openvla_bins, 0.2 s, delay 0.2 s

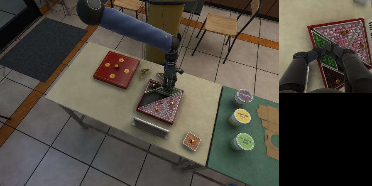R 216 -34 1108, 10 81 57, -65 49 -58, 0, tips 0 -10 175, 15 3 175, -15 22 179. Base. Camera 1817, 0 -48 -88

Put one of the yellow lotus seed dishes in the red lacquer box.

127 119 115 128 128 126 46 128 124 129 128 136 129 128 127 128 128 128 128
